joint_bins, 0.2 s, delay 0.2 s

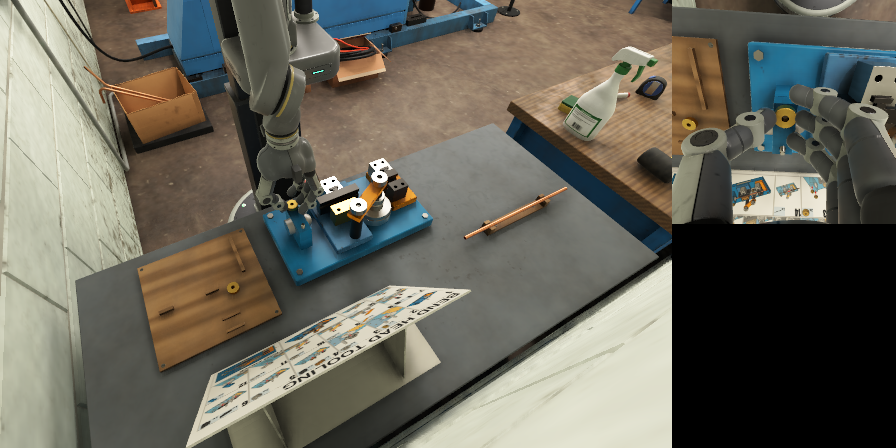R joints 31 23 16 123 -22 40 -108, 481 -133 130, 0 -1 -100, -1 100 -1, 20, tips 0 -21 175, 30 14 176, 0 23 178, -30 15 176. Torso joints 841. Base. Camera 967 -286 729, -51 29 -81, 47 88 2

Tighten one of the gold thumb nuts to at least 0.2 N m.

111 127 109 128 141 127 201 10 128 128 128 128 128 128 128 127 128 128 128 128 128 128 128 128
